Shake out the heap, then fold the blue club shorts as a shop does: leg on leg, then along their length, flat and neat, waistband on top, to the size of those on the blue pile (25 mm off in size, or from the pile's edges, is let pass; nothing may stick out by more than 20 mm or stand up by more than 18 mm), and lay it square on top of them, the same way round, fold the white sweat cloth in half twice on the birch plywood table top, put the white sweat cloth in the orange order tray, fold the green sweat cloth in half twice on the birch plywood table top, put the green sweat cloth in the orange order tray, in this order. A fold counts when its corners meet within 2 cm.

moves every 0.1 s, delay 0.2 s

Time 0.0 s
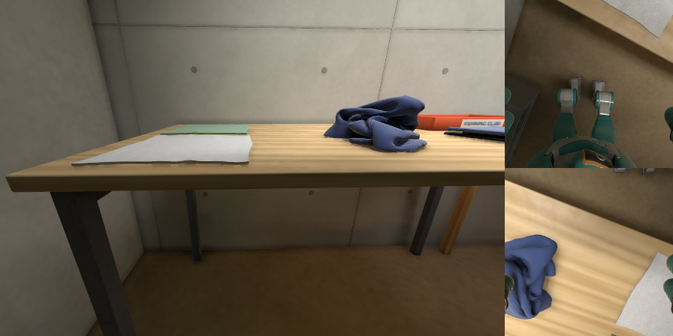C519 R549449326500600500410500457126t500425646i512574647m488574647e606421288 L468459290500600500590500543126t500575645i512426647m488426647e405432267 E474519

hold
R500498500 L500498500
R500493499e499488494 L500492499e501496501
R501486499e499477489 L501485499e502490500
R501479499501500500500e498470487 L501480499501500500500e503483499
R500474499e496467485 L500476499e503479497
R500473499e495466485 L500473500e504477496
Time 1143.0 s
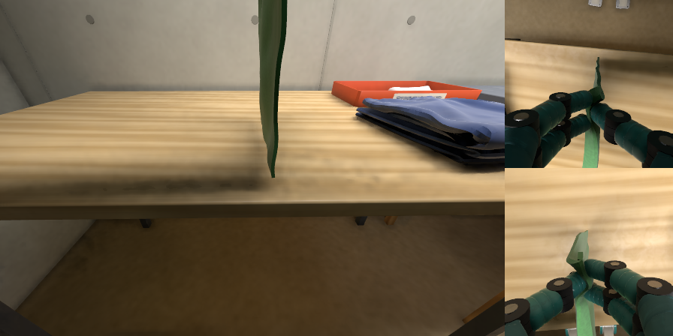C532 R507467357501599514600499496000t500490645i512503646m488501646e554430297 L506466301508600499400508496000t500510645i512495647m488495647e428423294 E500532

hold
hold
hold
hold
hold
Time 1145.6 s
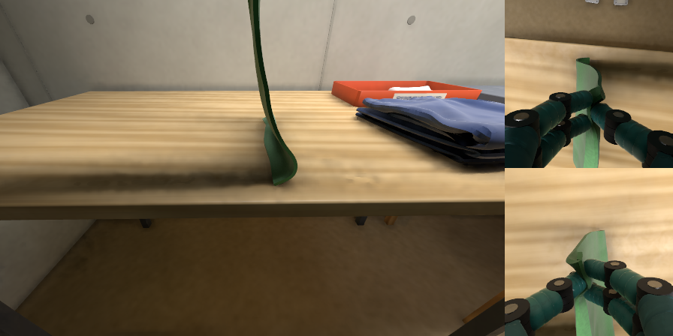C532 R501479360500599515600501497000t500490645i512503646m488501646e552437299 L500478303507600500400507497000t500510645i512495647m488495647e421430296 E500532

R488513500 L488514499500500501500
R488513501500500501500 L489514500e491503498
R488514501500500501500 L489514500
R488514500500500502500 L488513500500500501500
R488513500 L487514500
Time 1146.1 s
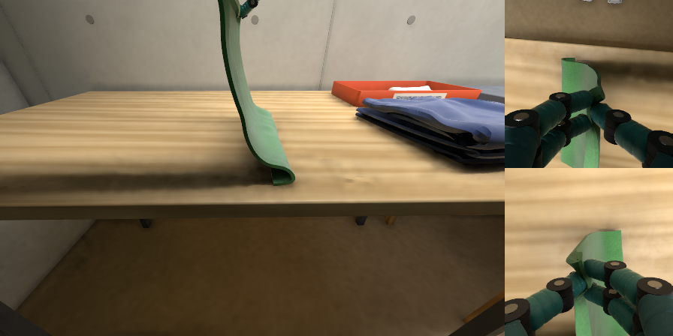C532 R493487360497599516600503497000t500490645i512503646m488501646e548441300 L493486303506600500400506497000t500510645i512495647m488495647e415433295 E500532

R488513500500500501500 L487514500
R488514500500500501500 L487513500
R487514501 L487512500500499501500
R487513501501500501500 L487513500
R487512500501500502500 L487513499500500501500
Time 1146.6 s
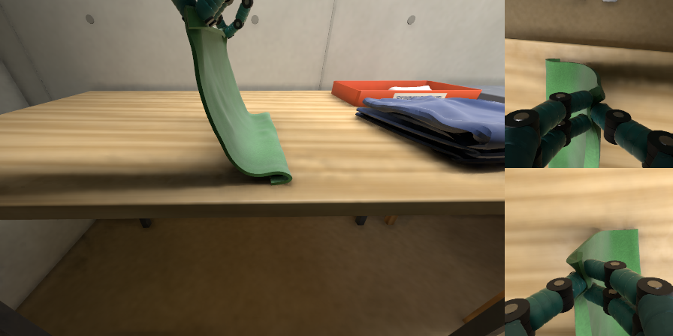C532 R487493360495599516600505497000t500490645i512503646m488501646e544445300 L486493303505600500400505497000t500510645i512495647m488495647e409437294 E500532

R487512500 L486513500
R486513501500500501500 L486512500
R486512501500500501500 L486512500
R486511500 L486512500
R486511500500500501500 L486511500
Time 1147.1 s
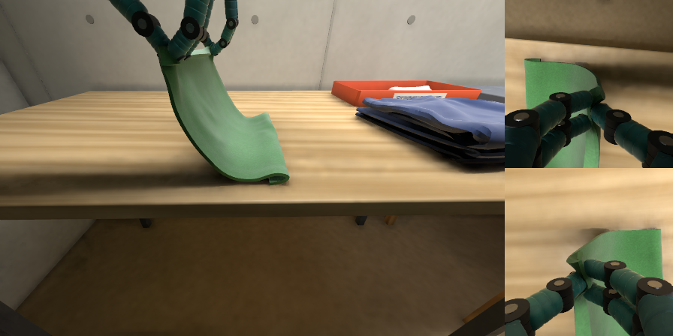C532 R480500360493598516600508497000t500490645i512503646m488501646e537449299 L479500303504600500400504496000t500510645i512495647m488495647e402441292 E500532

R486511500500500501500 L486511499
R487509500501500501500 L487509499
R488508500501500501500 L489508499e492499494
R492506500 L491506500e494499495
R494504501 L494504500
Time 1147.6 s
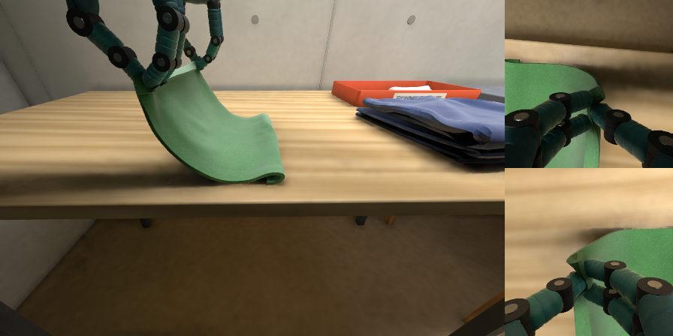C532 R472506360491598517600509497000t500490645i512503646m488501646e530452298 L472506303504600500400504496000t500510645i512495647m488495647e396443288 E500532

R497502501 L497502500
hold
hold
hold
hold
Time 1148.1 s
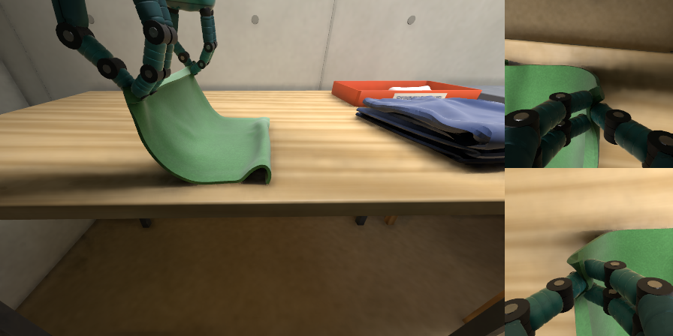C532 R470507360491598517599510497000t500490645i512503646m488501646e528453297 L469507303504600500400504496000t500510645i512495647m488495647e394443287 E500532

hold
B500501500
B500505500
B500513500
B500521500
B500525500
B500524500
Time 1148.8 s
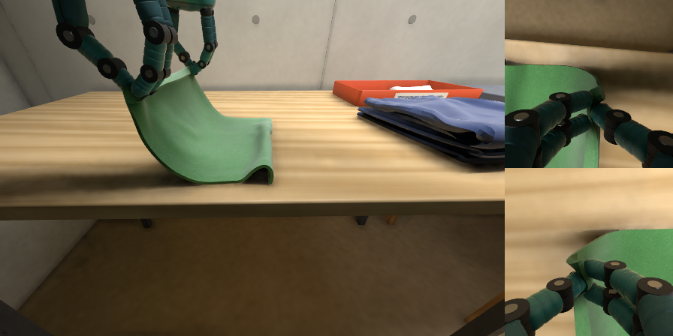C532 R468506361491598517599510497000t500490645i512503646m488501646e524452298 L467506304504600500400504496000t500510645i512495647m488495647e390442288 E500532

B500518500
B500509500
hold
hold
hold
